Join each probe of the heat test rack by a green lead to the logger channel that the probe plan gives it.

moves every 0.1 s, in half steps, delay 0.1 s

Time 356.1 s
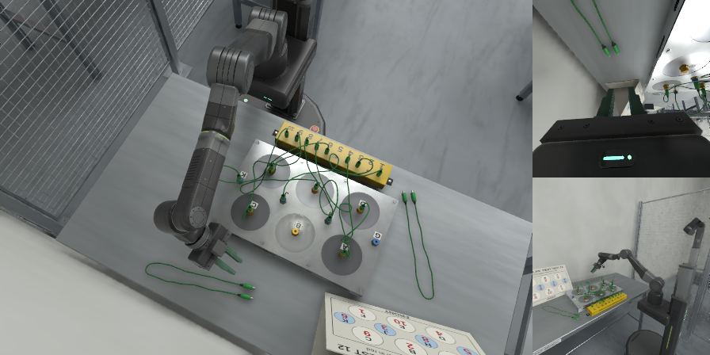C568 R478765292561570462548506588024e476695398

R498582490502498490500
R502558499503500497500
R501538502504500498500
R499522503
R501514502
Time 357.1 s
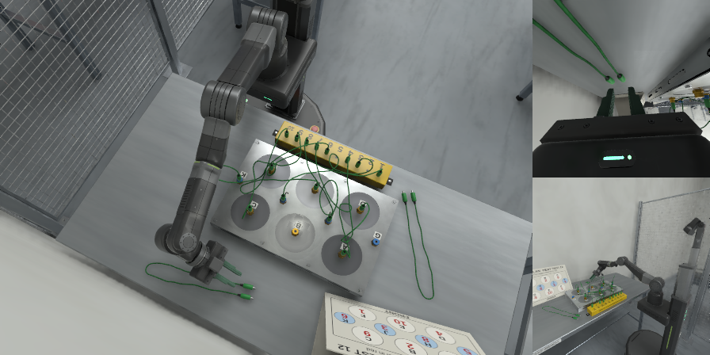C568 R477787288568564464547500588024e471713390

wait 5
R502496504
hold
hold
hold
R511504500
R524512494
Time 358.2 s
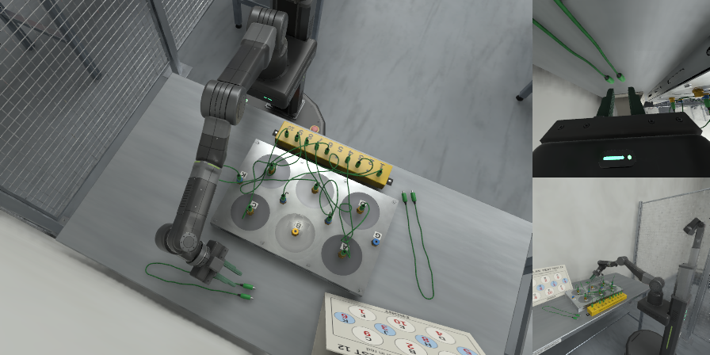C568 R478788288568564464547500588024e472713390

R535526489502500499500
R539536485
R528532490
R512520497
R503512501
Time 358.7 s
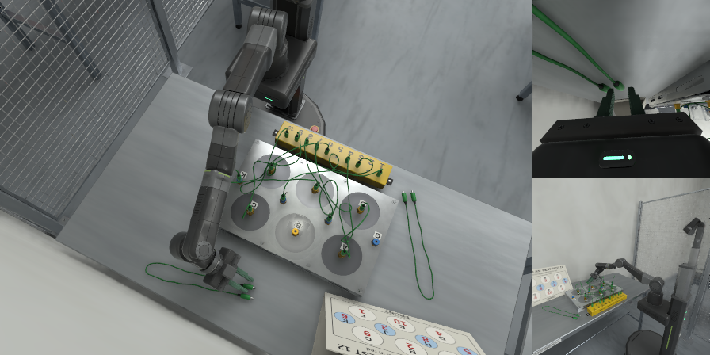C568 R486795285568564465547499589024e476718387

R501508502
R501504502
R499500503500502500475
hold
hold
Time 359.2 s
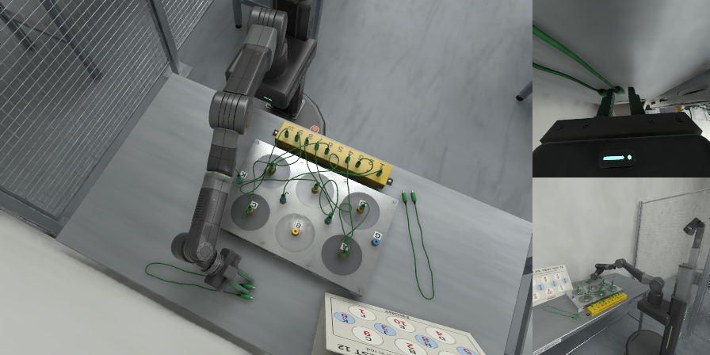C568 R486797285568564464547499588024e476720387

hold
hold
hold
hold
R499492503
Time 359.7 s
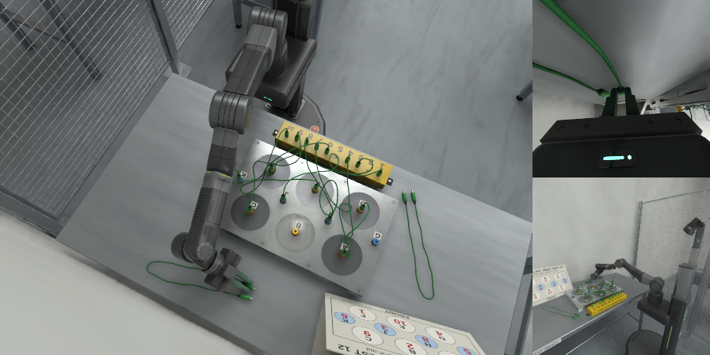C568 R486797285568564464547499588012e476719387

R495484504
R492472506
R491462509
R491460509
R492464506
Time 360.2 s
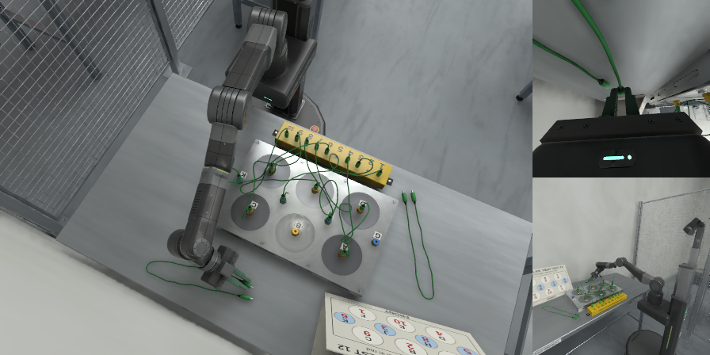C568 R484791286568564464548499588012e475716388

R495478504
hold
hold
R508472507499498503500
R515450515499496507500
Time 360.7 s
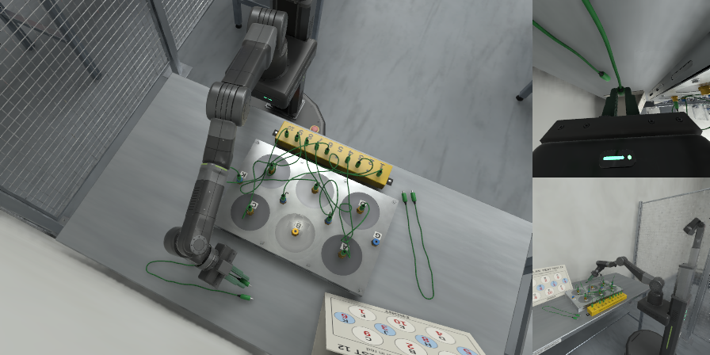C568 R484785287567565464547500588012e475711390

R525450526506490519500
R533466534516486530500
R533478535519486538500
R531486534518488540500
R528492533518490540500
